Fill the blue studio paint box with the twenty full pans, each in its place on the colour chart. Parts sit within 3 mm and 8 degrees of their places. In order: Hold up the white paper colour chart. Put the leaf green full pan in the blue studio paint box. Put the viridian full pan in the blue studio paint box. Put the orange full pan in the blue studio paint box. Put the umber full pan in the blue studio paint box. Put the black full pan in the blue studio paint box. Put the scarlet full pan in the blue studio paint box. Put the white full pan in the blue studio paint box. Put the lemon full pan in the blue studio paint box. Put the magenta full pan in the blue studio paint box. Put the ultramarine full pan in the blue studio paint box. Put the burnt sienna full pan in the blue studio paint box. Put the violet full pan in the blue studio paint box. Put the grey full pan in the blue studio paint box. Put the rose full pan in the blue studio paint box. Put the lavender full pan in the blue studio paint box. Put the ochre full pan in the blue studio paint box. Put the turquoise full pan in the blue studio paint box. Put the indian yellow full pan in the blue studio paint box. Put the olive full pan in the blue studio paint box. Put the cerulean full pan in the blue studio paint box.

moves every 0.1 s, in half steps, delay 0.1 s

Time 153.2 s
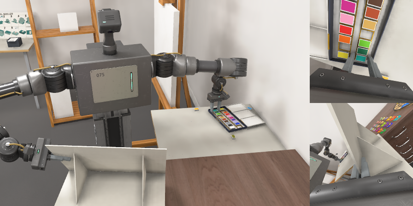C531 R420683459596527511496550414003e305643492 L597742640500600500406500466038e605645588

L434472518500508500500
L405482527500510500500
L390490528500510500500
L402500524500508500500
L425508516500508500500
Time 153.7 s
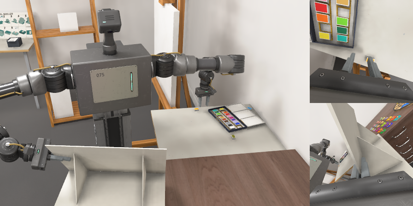C531 R420683459596527511496550413003e305643492 L575738646501600500404501473038e604644597

L460516507
L487518502
L500512500
hold
hold
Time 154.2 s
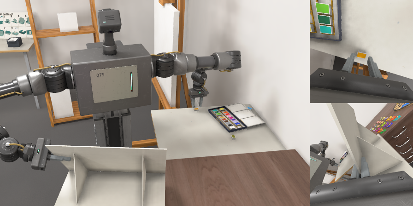C531 R420683459596527511496550414003e305643492 L568741647501600500403501476038e602643607

hold
L500518500
L500534500
L499530502
L499516504
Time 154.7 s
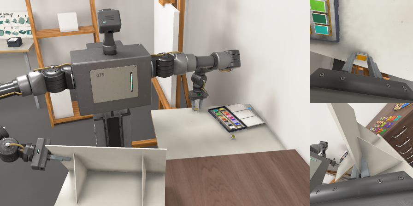C531 R420683459596527511496550414003e305643492 L568746647500600500403500476038e601643609

hold
L498502499
hold
L500500500500500500487
hold
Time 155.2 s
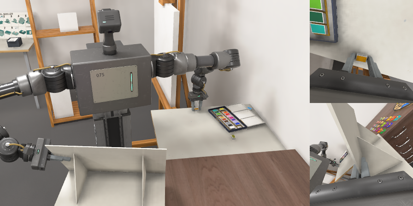C531 R420683459596527511496550414003e305643492 L568747647500600500403500476037e601643610

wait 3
L500500500500500500495
hold
hold
L498482499
L503466497500498500500
L534464491502496499500
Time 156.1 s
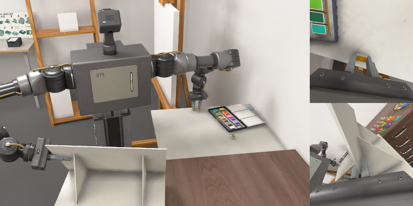C531 R420683459596527511496550413003e305643492 L568746647500600500403500476029e601643609

L569472485507496498500e521498421
L599478481509494498500e521498400
L618482480509492496500e515502398
L622492481511492497500
L618502482512492495500
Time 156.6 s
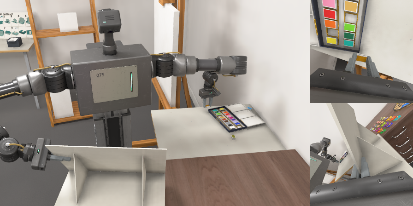C531 R420683458596527511496550414003e305643492 L591738643501600507404503471029e606643583

L600508485510492495500
L576510491507494496500
L543512496
L515514500502500499500
L501510502
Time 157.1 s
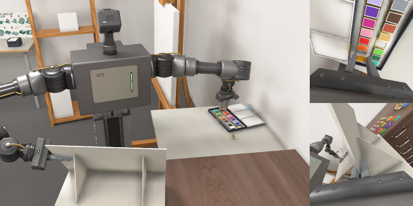C531 R420683459596527511496550414003e305643492 L611740640503599514406508466029e606644576

L499504502
hold
hold
L501516504
L502528507498500499500
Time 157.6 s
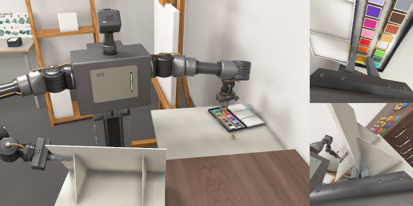C531 R419683458596527511496550414003e305643492 L611743640503599514406508466029e606644577

L500522500
L498508491498500501500
L498508491489500503500
L501510496478500504515
L500508500478500504509
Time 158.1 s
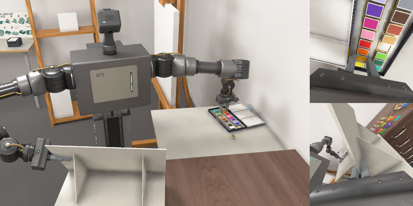C531 R419683458596527511496550414003e305643492 L611745640502600506406504466029e606644584

L500508500485500502500
L502504501
L500498500498500501500
hold
hold
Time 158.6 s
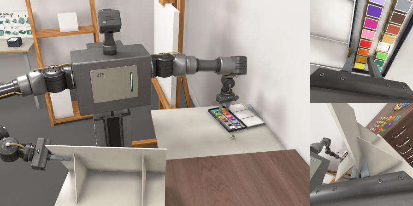C531 R420683458596527511496550414003e305643492 L611746640500600499406500466038e605644590

hold
hold
hold
L501482498
L500466492500498500500
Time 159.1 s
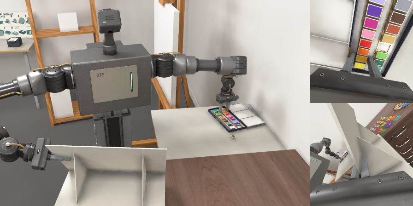C531 R420683459596527511496550413003e305643492 L611745640500600499406500466038e605644589

L499466466500482500500
L498474435500462500500
L498482408500446500500
R501498498 L498486391500438500500
L496490384500434500500
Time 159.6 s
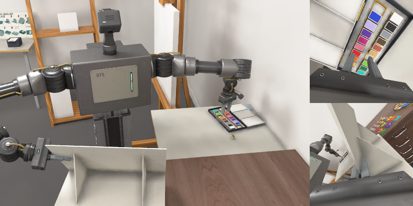C531 R420683459596527511496550414003e305643492 L611738621501600499425500434038e605640569

L495494382500434500500
L499498383499434502500
L502502380499434502500
L503506380501434502500
L504510385500436500500
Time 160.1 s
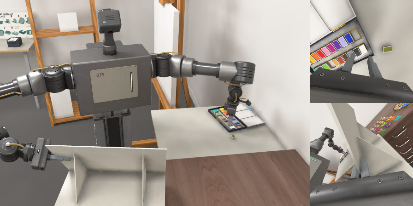C531 R420683459596527511496550414003e305643492 L611738589500600500476500403038e598633542

L505510404500446500500
L503508432500460500500
L502512463500476500500
L501516490
hold
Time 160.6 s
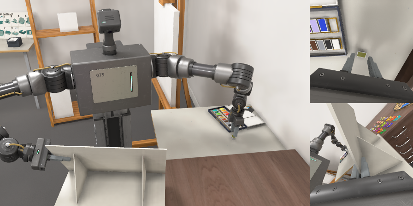C531 R420683458596527511496550414003e305643492 L611741574500600500508500400038e592631531

L499504502
hold
hold
L501516498
L501530498
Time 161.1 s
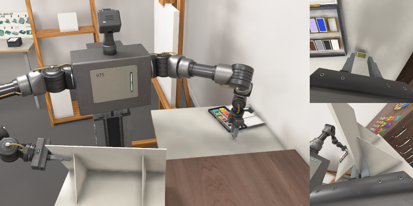C531 R419683458596527511496550414003e305643492 L611743574500600500507500400038e593633531

L500526500
L500514500
hold
hold
L500500500500500500487
